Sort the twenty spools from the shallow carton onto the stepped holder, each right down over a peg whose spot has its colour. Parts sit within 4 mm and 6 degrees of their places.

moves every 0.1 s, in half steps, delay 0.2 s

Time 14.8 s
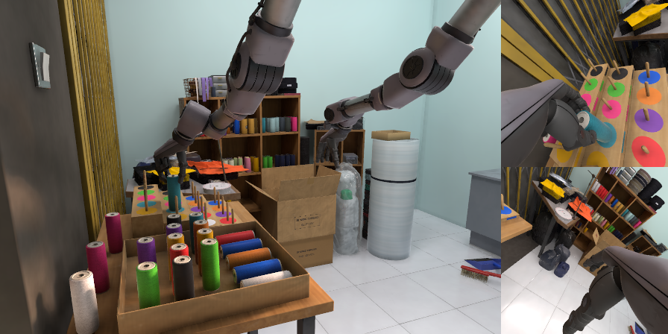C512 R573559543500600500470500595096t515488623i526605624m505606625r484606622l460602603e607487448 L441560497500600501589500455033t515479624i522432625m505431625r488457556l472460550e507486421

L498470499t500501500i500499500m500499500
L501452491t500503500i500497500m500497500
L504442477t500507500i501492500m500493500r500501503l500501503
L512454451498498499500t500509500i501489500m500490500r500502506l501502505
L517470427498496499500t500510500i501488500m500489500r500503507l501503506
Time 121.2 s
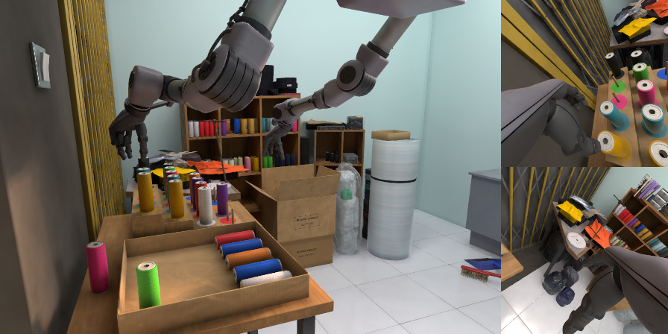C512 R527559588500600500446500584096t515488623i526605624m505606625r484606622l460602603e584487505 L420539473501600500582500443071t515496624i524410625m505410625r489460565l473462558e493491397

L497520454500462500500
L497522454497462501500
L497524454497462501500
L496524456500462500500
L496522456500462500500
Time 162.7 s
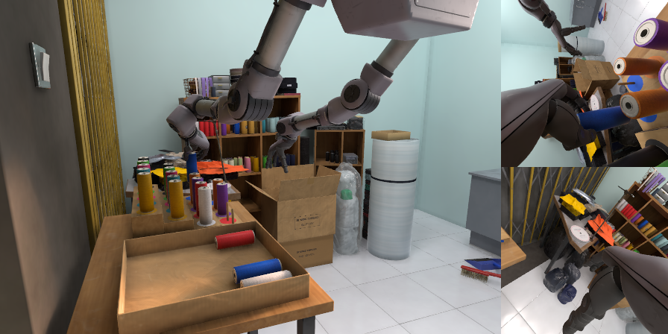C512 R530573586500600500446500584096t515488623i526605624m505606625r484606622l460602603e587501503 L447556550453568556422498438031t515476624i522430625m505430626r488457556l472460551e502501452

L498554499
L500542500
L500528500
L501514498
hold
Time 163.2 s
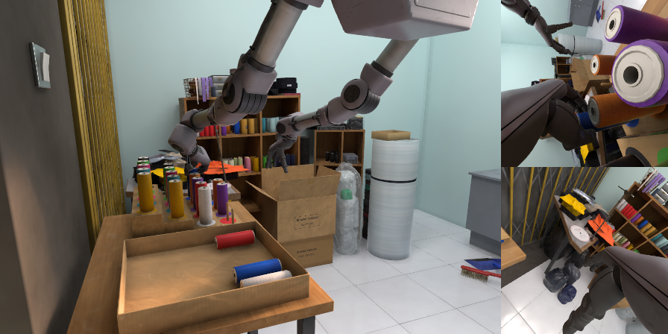C512 R530573586500600500446500584096t515488623i526605624m505606625r484606622l460602603e587501503 L447568551453568557422498438031t515476624i522430625m505430626r488457556l472460551e499498456

hold
Lt502480495i499510497m500511496
L500500500t501492498i500504499m500505498
Lt500501500i500499500m500500501
Lm500499500
L500498500i500499500m500499500
L500494500t500500499i500499500m500499499
L500482500t500502500i500498500m500498500
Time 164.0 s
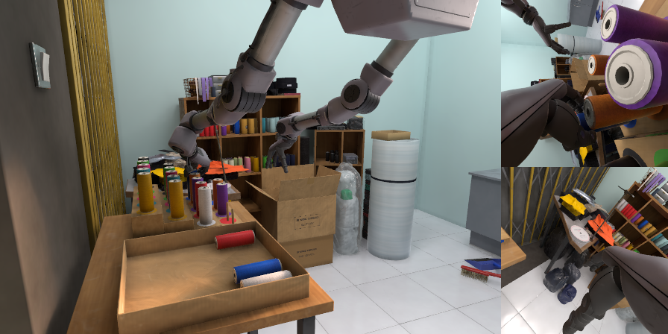C512 R530573586500600500446500584096t515488623i526605624m505606625r484606622l460602603e587501503 L447569551453568557422498438035t515479624i523429625m505428626r488457556l472460551e498497457

L500466500t500506500i500495500m500494500r500501502l500501502
L500438500499498497500t500505500m500496500r500501505l500501504
L500410500500496493500t500502500r500501505l500501504
L500398500500492484500r500501505l500501505
L500398493500488477500r500501505l500501504
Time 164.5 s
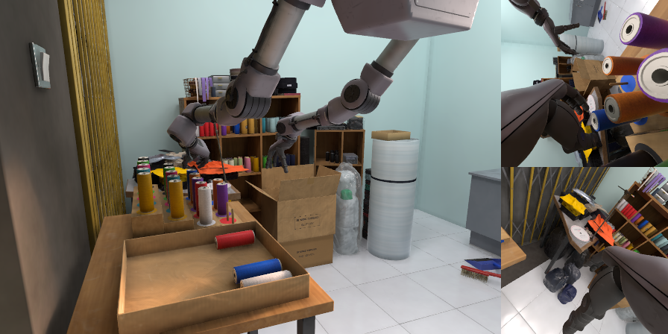C512 R530573586500600500446500584096t515488623i526605624m505606625r484606622l460602603e587501503 L447558550454569556422499437045t515483624i523424625m505423626r488458559l473461553e501500453

L507420472499486474500r500501504l500501504
L517444450500484472500r500501503
L525474429499484469500
L529496415500484468500
L529512410501484466500
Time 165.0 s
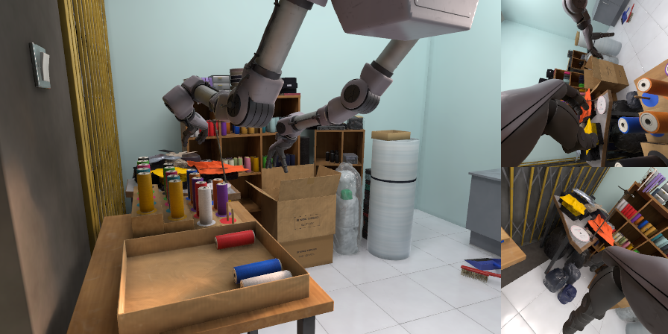C512 R530573587500600500446500584096t515488623i526605624m505606625r484606622l460602603e587501503 L451536540465580550434517427045t515483624i523423625m505423626r489460566l473462559e503507440

L531522407499482465500
L530528409499482465500
L530532409499482465500
L528532412499484465500
L530532413499484465500
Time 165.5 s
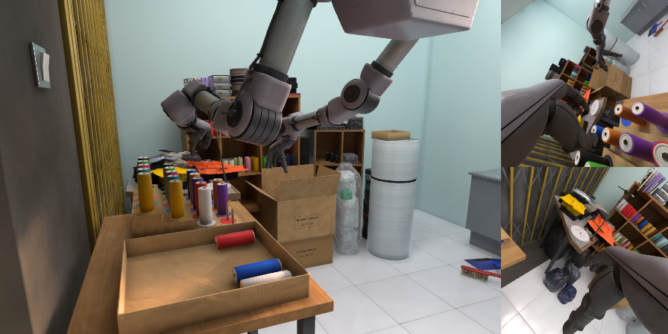C512 R530573586500600500446500584096t515488623i526605624m505606625r484606622l460602603e587501503 L460541518482587546454534418045t515483624i523423625m505423626r489460566l473462559e504511416

L531534411500484468500
L530534413500484468500
L528532412498482467500
L527534409499482465500
L529536410501484466500
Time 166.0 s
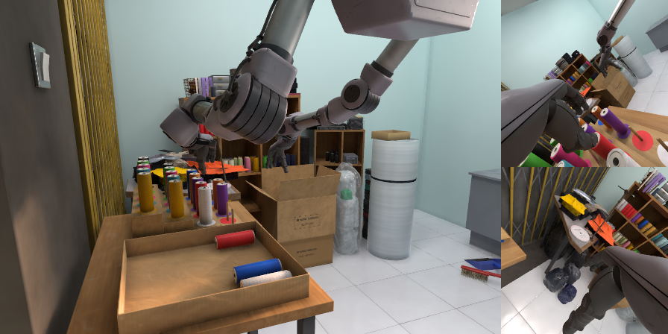C512 R530573587500600500446500584096t515488623i526605624m505606625r484606622l460602603e587501503 L470551491505590544483544412045t515483624i523423625m505423626r489460566l473462559e503503381

L528538412498484467500
L529542415498482467500
L527548421500484468500
L524560431500484468500
L518572441499484469500
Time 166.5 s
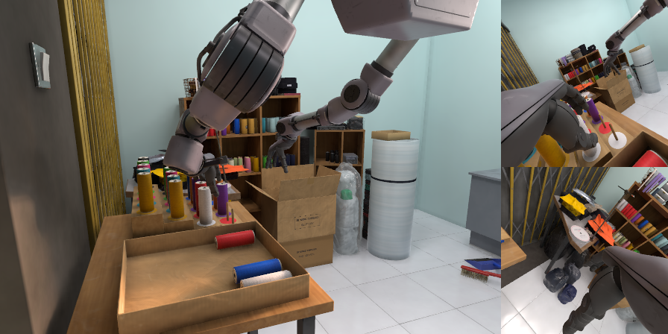C512 R530573586500600500446500584096t515488623i526605624m505606625r484606622l460602603e587501503 L479562467525585547512545412045t515483624i523423625m505423626r489460566l473462559e500489363

L511584465499488474500
L503590488499492481500
L500572500
L502548501499500497500
L501524498498500499500
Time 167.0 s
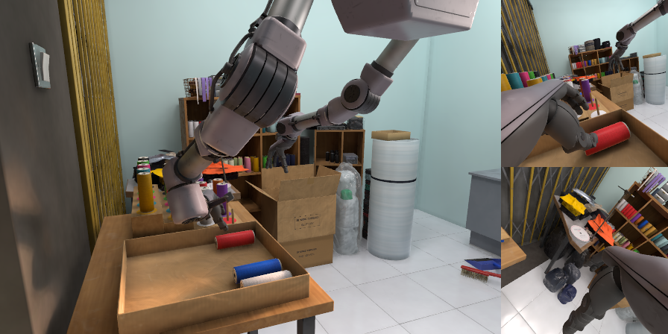C512 R530573587500600500446500584096t515488623i526605624m505606625r484606622l460602603e587501503 L482583459536578550530541414045t515483624i523423625m505423626r489460566l473462559e506499372

hold
hold
hold
L497520505
L494540510500502500500
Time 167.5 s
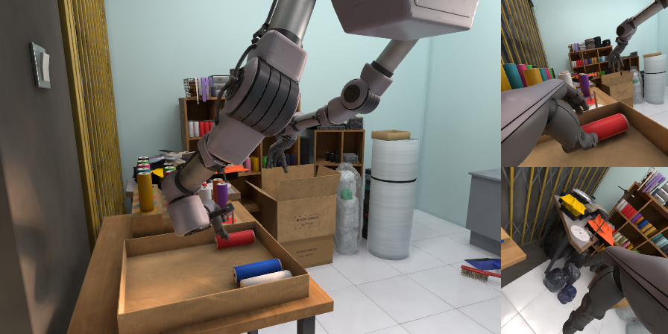C512 R530573586500600500446500584096t515488623i526605624m505606625r484606622l460602603e587501503 L482586459537578550530541414045t515483624i523423625m505423626r489460566l473462559e507501374

L495542516
L495536513500502500500
L498528508
L499520506
L498510503
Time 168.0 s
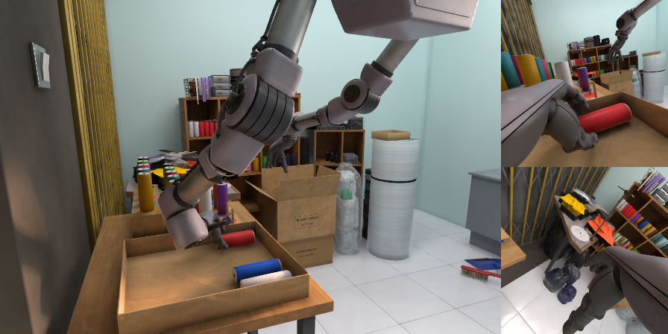C512 R530573586500600500446500584096t515488623i526605624m505606625r484606622l460602603e587501503 L481596462537578550529541414045t515483624i523423625m505423626r489460566l473462559e506506385

L499504502
hold
Lm500501499
Lt499499500i500502500m500503499
Lt500495500i500505500m500505500
Lt500492500m500508500
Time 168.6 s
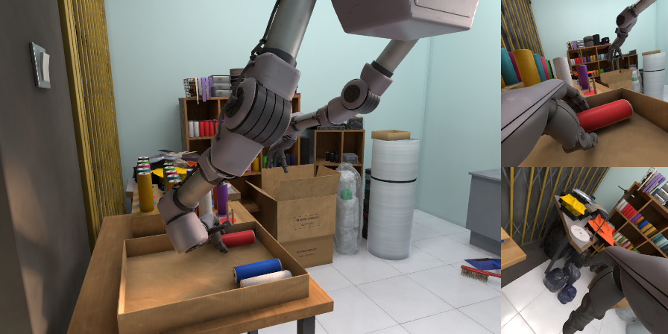C512 R530573586500600500446500584096t515488623i526605624m505606625r484606622l460602603e587501503 L480598462537578550529541413044t515483624i523423625m505423625r489460566l473462559e505507389

Lt500496500i500505500m500499500
L501496498t500501500i500505500
L501482498t500495499i500503499m500504499
L500464500499500502500t502480495i499508498m500512497r500500497l500500498
L500442500500504512500t503467489i499513496m500518495
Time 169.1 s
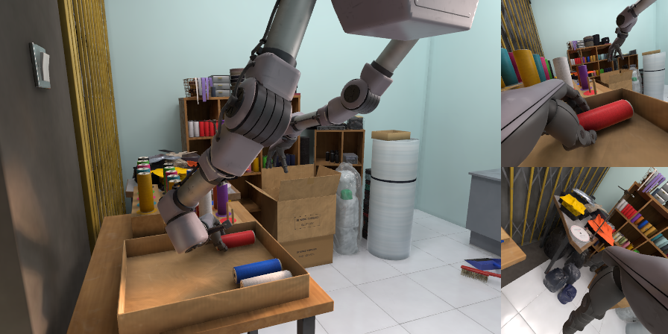C512 R530573587500600500446500584096t515488623i526605624m505606625r484606622l460602603e587501503 L480597462537578550529541413037t515479624i523429626m505426625r489460566l473462559e506507388

L502424501502508520500t503466488i499515496m500516494r500500497l500500497
L503428502503512527500i499516495m500518494r500500497
L505438507503514532500l500500498
L505450515503514534500t504468488r500500497l500500498
L507456520503514534500t504468489i499515496r500500497l500500498
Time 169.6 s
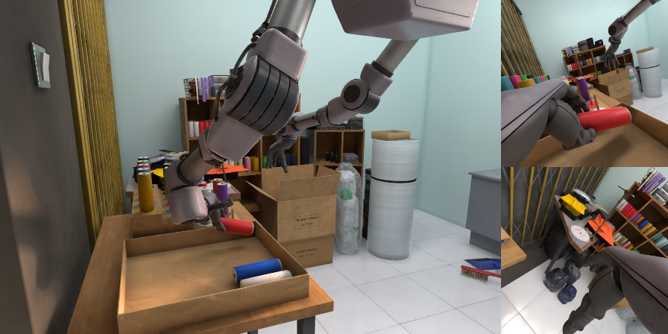C512 R530573586500600500446500584096t515488623i526605624m505606625r484606622l460602603e587501503 L480582462529583548518544412031t515475624i523431625m505429625r489460562l473462556e506499372

L507456525502514536500t504470489i499514496m500517494l500499498
L506460526502514536500t504471490m500516494r500499497l500499498
L507464532502514533500t504472491i499513497m500515495l500499498
L508464535502514533500t504473491i499512497l500499498
L507466536502514536500t503474492r500499499
